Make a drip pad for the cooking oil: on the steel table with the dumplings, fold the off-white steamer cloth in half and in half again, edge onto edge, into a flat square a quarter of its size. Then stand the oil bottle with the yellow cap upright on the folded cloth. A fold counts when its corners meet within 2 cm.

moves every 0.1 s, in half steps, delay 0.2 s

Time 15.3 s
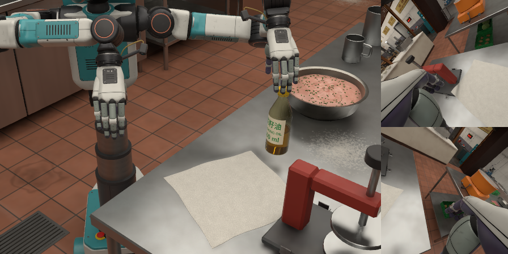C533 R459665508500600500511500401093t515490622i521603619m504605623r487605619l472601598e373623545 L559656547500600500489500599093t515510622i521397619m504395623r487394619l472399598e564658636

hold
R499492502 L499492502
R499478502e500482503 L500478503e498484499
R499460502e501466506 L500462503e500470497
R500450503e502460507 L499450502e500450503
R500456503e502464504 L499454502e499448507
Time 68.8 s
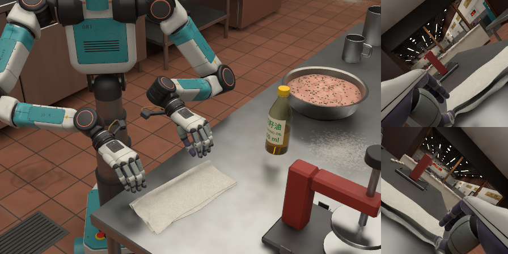C533 R467713506534589468559454434020t515530622i521565623m504565623r488566619l473567608e357682560 L508713542528591469439541568024t514472622i521433623m504433623r488432620l472430608e528705638

R501448498515500513500t500499500i500501500m500501500r500501500l500501500 L510446488524514518500t500502500i500499500m500499500r500499500l500499500e518480444
R505446497513500513500t500496500i500504500m500504500r500505500l500504500 L513446487523516516500t500505500i500495500m500495500r500495500l500495500e519476443
R505450497511500512500t500498500i500501500m500501500r500502500l500501500 L513450487520514517500t500502500i500499500m500498500r500498500l500499500e514478446
R504462498509500508500t500495500i500505500m500505500r500505500l500505500 L508464491515510513500t500504500i500496500m500496500r500496500l500496499
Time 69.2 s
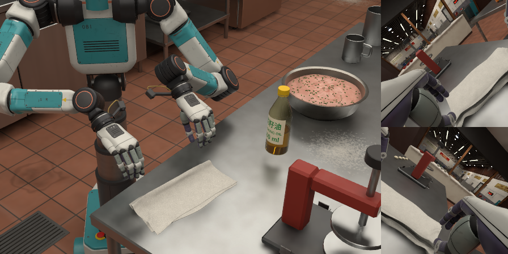C533 R466702507524595479563468429028t515526622i521569623m504569623r487569619l473571608e358670553 L508702542512598485442519579031t515476622i521429623m504429623r487429620l472427608e530703627

R501476498505500504500t500493500i500507500m500507500r500507500l500507499 L505476494510508506500t500506500i500494500m500494500r500494500l500494499
R500488500t500490500i500510500m500510500r500509500l500509498 L503488497505504504500t500510500i500490500m500491500r500491500l500491498
R500496500502500501500t500489500i500511500m500511500r500510500l500508498 L500496500t500511500i500489500m500489500r500489500l500490498
Rt500489500i500511500m500511500r500511500l500508498 Lt500510500i500491500m500491500r500491500l500492498
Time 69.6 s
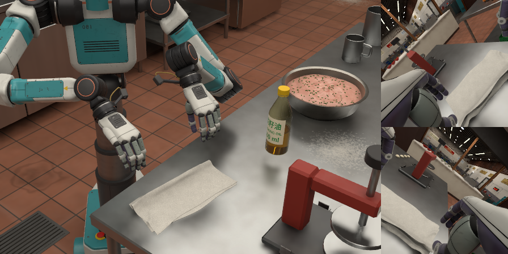C533 R467695507519597484564475428040t515520622i521575623m504575623r487576620l472578607e361662549 L510695540504600495447506585043t515481622i521423623m504423623r487423620l472421607e532699618

Rm500507500l500507498 Lt500506500
Rr500504500
R502500501t500501500i500498500m500497500r500498500l500499500
R510504498502500501500t500506500i500494500m500493500r500494500l500495502
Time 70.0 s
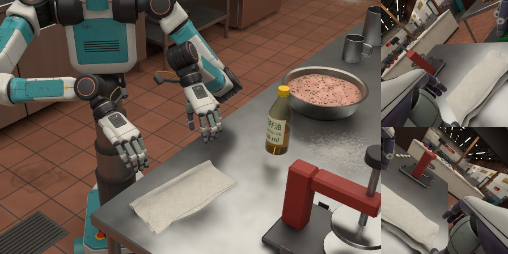C533 R467695507518597484565476427064t515509622i521588623m504587623r487588620l472587605e361662548 L510695540503600495447506585064t515492622i521413623m504413623r487413620l472412605e532699618

R521508494503498503500t500509500i500491500m500490500r500490500l500492502e525492492
R539516491505498507500t501509500i500495500m500495500r500496500l500493502e547490487
R556526486508498509500i500496500m500495500r500495500l500498501e571494486
R570534485511498512500t500498500i500496500r500497500l500498500e589496491
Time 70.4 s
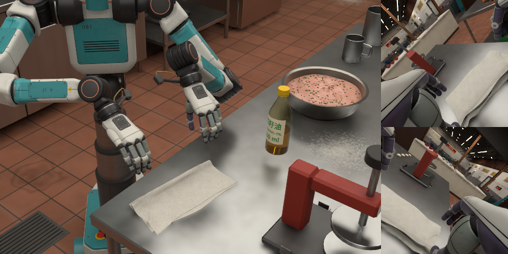C533 R470696506517598486565479428050t515515622i521581623m504579623r487580620l472582606e363661548 L509695540503600495447506585064t515492622i521413623m504413623r487413620l472412605e532699618

R575536482510500513500t500498500e600494495
R568538484508500512500t500499500
R561540486508498509500t500503500
R553542487505498507500i500497500m500499500
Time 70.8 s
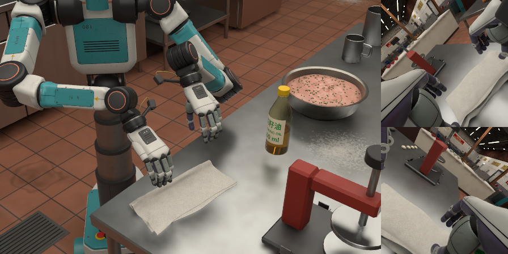C533 R485704503507600494568491427045t515516622i521576623m504576623r487577620l472579607e382659546 L510695540503600495447506585064t515492622i521413623m504413623r487413620l472412605e532699618

R546542489503500505500t500501500i499500500m500501500
R539538491502500504500t500501500i500501500m500501500
R532532493502500504500m500501500
R522522495
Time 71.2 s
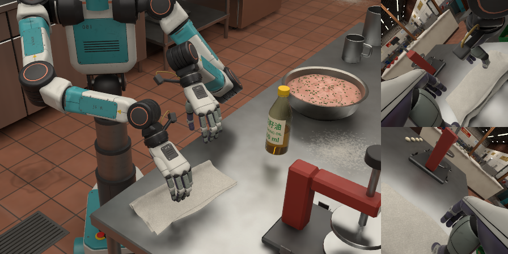C533 R496714500502600499569498427042t515518622i521575623m504576623r487577620l472579607e400661548 L510695540503600495447506585064t515492622i521413623m504413623r487413620l472412605e532699618

R514514496500500500500
hold
hold
hold
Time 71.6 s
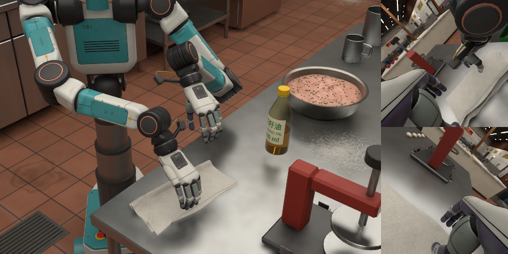C533 R501719499500600501569500427043t515519622i521576623m504577623r487577620l472579607e409662552 L510695540503600495447506585064t515492622i521413623m504413623r487413620l472412605e532699618

R503506503
R503516505
R503522505499500502500
R502522504
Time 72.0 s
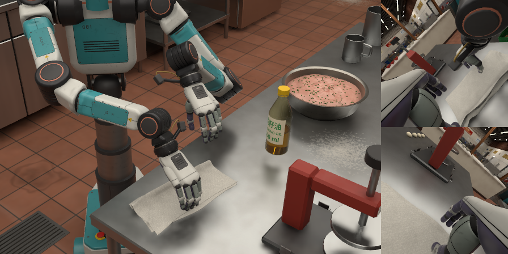C533 R501720499500600500569500427043t515519622i521576623m504577623r487577620l472579607e410662552 L510695540503600495447506585064t515492622i521413623m504413623r487413620l472412605e532699618

R502520504
R500514500
R500506500
hold
